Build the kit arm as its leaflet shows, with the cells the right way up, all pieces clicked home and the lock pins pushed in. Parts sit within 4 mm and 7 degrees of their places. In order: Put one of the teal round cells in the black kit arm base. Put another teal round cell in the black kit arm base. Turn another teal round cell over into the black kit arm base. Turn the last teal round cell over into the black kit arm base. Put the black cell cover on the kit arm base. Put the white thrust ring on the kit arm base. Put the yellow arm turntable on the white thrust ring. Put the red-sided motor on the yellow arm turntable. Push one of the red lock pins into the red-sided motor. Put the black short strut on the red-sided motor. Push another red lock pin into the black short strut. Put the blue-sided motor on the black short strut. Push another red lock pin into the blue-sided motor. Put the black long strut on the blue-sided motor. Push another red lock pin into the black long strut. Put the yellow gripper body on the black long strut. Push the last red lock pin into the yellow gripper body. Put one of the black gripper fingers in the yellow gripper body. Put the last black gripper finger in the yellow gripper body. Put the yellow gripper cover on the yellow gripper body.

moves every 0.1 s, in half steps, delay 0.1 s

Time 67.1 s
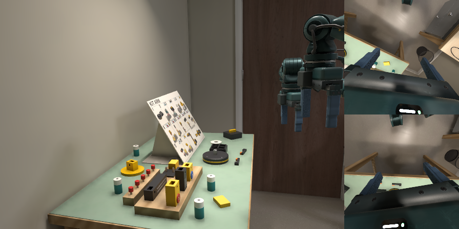C510 R606563485500600500498500400110e635519553 L587539408500600500497500400110e633497349

hold
R500496500 L500496500
R500484500e500484500 L500484500e500484500
R500470500e500468500 L500470500e500468500
R500458500e500458500 L500458500e500458500
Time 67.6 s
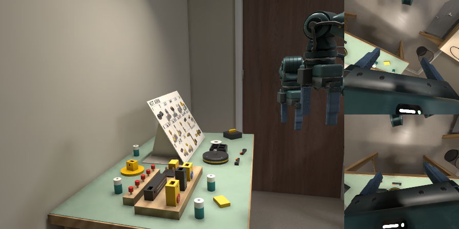C510 R606561485500600500498500400110e635518553 L587537408500600500497500400110e633496349

R500448500e500454500 L500450500e501456503
R500450500e501456498 L500450500e501458503
R500458500e500462500 L500458500e500460500
R500460500e500460500 L500460500e500460500
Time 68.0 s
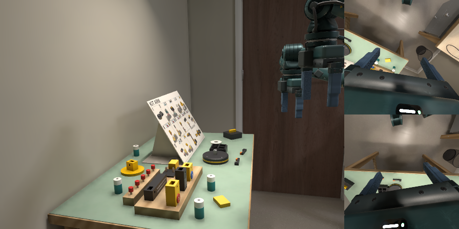C510 R606550485500600500498500400110e635508552 L588526408500600500497500400110e633487350

R500464500e500460500 L500464500e500462500
R500464500e500462500 L500464500e500462500
R500462500e500464500 L500462500e500462500
R500462500e500462500 L500462500e500462500
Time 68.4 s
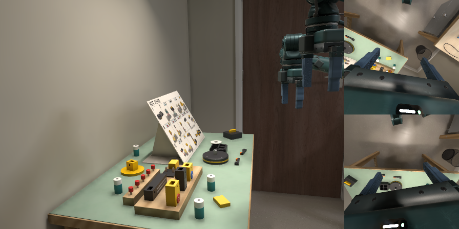C510 R606542485500600500498500400110e635500552 L587518408500600500497500400110e633478350

R500464500e500462500 L500462500e500462500
R500464500e500462500 L500466500e498462499
R500472500e499466502 L500474500e497464496
Re499482502 L500488500
